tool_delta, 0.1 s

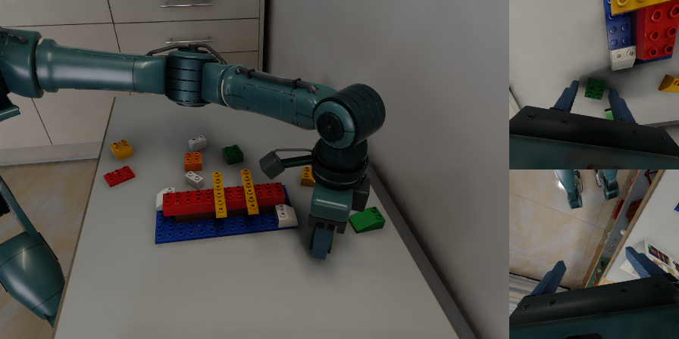R -390 178 102, 0 100 0, 73 0 68, 110. L 109 430 344, 0 100 0, 27 0 96, 56. Base. Camera 463, 1 66 75, 100 -2 0

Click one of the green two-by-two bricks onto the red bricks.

R500500500 L500500503 B500500500
